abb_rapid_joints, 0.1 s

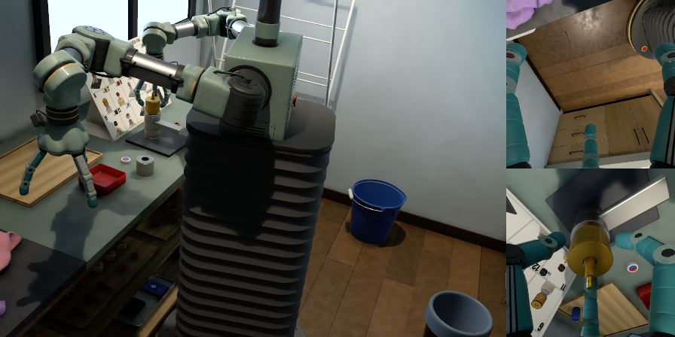R joints 78 67 -87 110 -129 100 92, 434 -374 956, 0 0 -100, -18 98 0, 63, tips 0 -40 146, 34 20 147, -34 20 146. L joints 101 -4 80 110 -64 -119 22, 348 492 1137, 0 0 -100, 0 -100 0, 142, tips 0 82 147, 71 -41 147, -71 -41 147. Torso joints 438. Base. Camera -111 1419 1786, 8 -86 -50, -98 -15 11
T_ROB_R: MoveAbsJ [78.1,66.9,-87.4,110.0,-128.6,100.5,92.0], vmax, fine, tool0;
T_ROB_R: g_MoveTo 63.3;
T_ROB_R: Set_thumb [0.0,-39.6,146.4];
T_ROB_R: Set_index [34.3,19.8,146.6];
T_ROB_R: Set_middle [-34.5,19.8,146.4];
T_ROB_L: MoveAbsJ [100.9,-3.7,79.9,109.8,-63.6,-118.8,22.5], vmax, fine, tool0;
T_ROB_L: g_MoveTo 142.1;
T_ROB_L: Set_thumb [0.0,82.0,146.6];
T_ROB_L: Set_index [71.1,-41.0,146.5];
T_ROB_L: Set_middle [-71.1,-41.0,146.5];
Set_torso [437.9];
Set_base [0.0,0.0,0.0];

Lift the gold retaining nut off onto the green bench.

T_ROB_R: MoveAbsJ [74.0,66.6,-81.8,109.8,-131.0,103.7,127.1], vmax, fine, tool0;
T_ROB_R: g_MoveTo 63.6;
T_ROB_R: Set_thumb [0.0,-39.2,146.6];
T_ROB_R: Set_index [34.9,20.2,146.5];
T_ROB_R: Set_middle [-35.3,19.8,146.3];
T_ROB_L: MoveAbsJ [100.9,-3.7,79.8,109.7,-63.6,-118.9,22.5], vmax, fine, tool0;
Set_base [-0.1,0.0,0.0];
